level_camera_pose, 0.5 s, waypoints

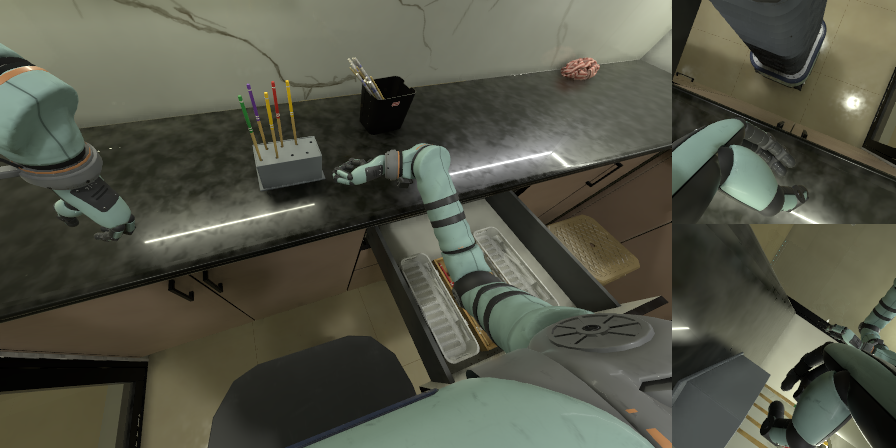R 28 389 418, -68 28 68, -71 2 -71, 7, tips 15 26 90, 15 53 91, 5 36 62. L -354 304 175, -77 63 1, -63 -77 7, 21, tips 13 -23 104, 17 -56 106, 3 -56 105. Base. Camera 681, 4 84 54, 100 -5 0
R507597355432528568429502429007t500500500i500500500m500500500 L412576294423563501437423507021t500500500i500500500m500500500 B500500500

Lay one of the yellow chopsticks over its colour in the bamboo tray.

R482589375425500566434501425007t500499499i499501500 L411576294
